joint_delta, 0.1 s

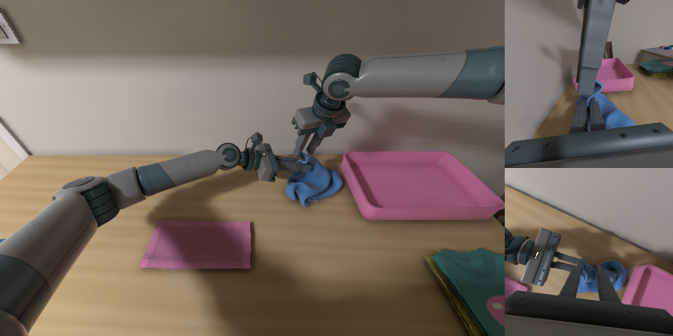R joints 109 36 -108 105 89 -67 52, 667 -154 900, 29 10 -95, 31 -95 -1, 33. L joints 65 21 -79 86 113 -23 -48, 669 -172 839, 16 -95 -27, -99 -17 0, 6. Torso joints 580. Base. Head 0 42. Camera 140 -1 1312, 74 0 -67, 0 -100 0

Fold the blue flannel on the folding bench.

R511495508483534475430516 L500500500500500500500499 B500500500
